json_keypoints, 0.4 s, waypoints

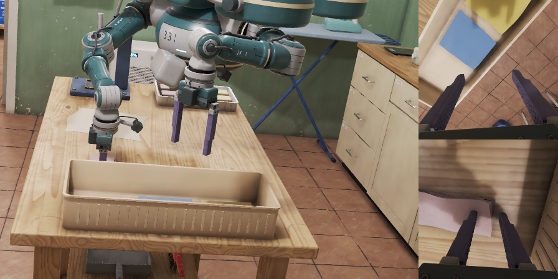R 340 -35 16, -9 -9 -99, 73 67 -13, 37. L 393 282 227, 0 0 -100, 0 100 0, 80. Camera 1497 1075 752, -78 -52 -35, -60 79 14
{"right": {"points": [351.5, -23.5, 134.8, 319.2, -53.8, 19.7, 361.0, -15.4, 12.1]}, "left": {"points": [392.6, 281.6, 347.1, 392.7, 331.6, 227.1, 392.7, 231.6, 227.1]}}

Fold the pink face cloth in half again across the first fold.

{"right": {"points": [350.8, -22.7, 131.7, 322.1, -50.4, 17.0, 348.8, -25.9, 10.3]}, "left": {"points": [392.5, 281.7, 347.0, 392.5, 331.6, 227.0, 392.5, 231.6, 227.0]}}
